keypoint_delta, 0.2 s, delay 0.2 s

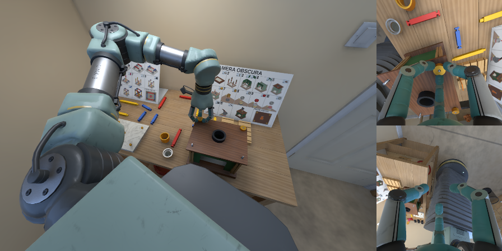R 528 276 -67, -24 96 17, -58 0 -82, 49, tips 0 -33 147, 28 16 147, -28 16 146. L 53 419 391, 0 100 0, 6 0 100, 20, tips 0 18 146, 15 -9 146, -16 -9 146. Base. Head 35 50. Camera 598, 0 77 64, 100 0 0

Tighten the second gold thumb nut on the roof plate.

R500500500503500503497500496t500501500i500500500m500500500 L500499500522501469479501531t500492497i491506495m511505495 B500500500
